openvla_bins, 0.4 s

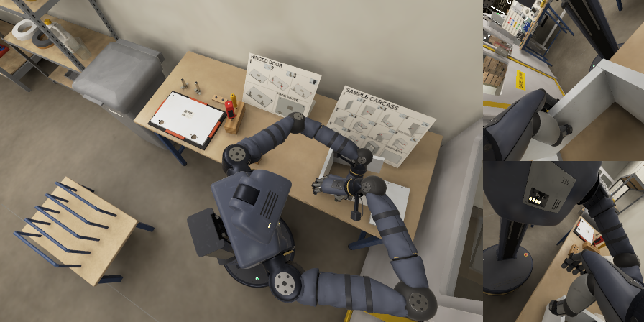R 336 136 971, 12 40 91, -90 -34 26, 68, tips 15 5 124, 21 88 125, 4 88 125, -13 88 122, -28 90 109. L 496 147 1160, 32 44 84, 54 -81 22, 9, tips 15 -31 124, 22 -57 126, 5 -55 125, -12 -53 122, -27 -50 108. Base. Camera 1282, -11 -40 -91

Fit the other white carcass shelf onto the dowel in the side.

128 128 128 128 128 128 182 128 128 128 128 128 128 128 128 128 128 128 128 128 128 128 144 140 139 144 96 140 0 128 128 128 128 128 128 128 128 128 128 128 128 128 128 128 128 128 128
